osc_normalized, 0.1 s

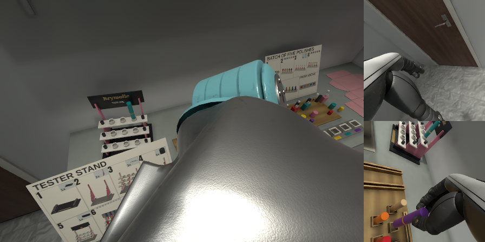R 17 -613 188, 0 -6 -100, 100 -8 0, 13, tips 15 31 124, 21 59 126, 4 58 125. L 443 235 552, 0 0 -100, -100 0 0, 96, tips 15 12 123, 21 -106 124, 4 -106 125. Base. Head -71 50. Camera 47 -73 749, 21 -61 -76, -95 -32 0

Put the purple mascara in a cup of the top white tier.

[0.098, 0.063, 0.053, -0.012, 0.006, 0.042, 1.00, 0.000, 0.007, 0.000, -0.001, -0.006, 0.000, 0.000, 0.000, 0.000, 0.000, 0.000, 0.000, 0.000, 0.000, 0.000, -1.00, 0.000, 0.000, 0.000, 0.000, 0.000, 0.000, 0.000, 0.000, 0.000, 0.000, 0.000, 0.000, 0.000, 0.000]
